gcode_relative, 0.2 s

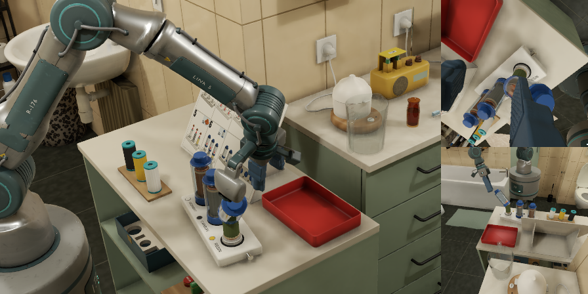R 572 24 1043, -2 39 -92, -75 -62 -25, 56. Base. Camera 394 -1164 1838, 7 86 -50, 99 -14 -10

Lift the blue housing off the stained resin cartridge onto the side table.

G91 G1 X-18.1 Y-14.5 Z5.0 A5.5 B5.6 C-9.0 S55.6
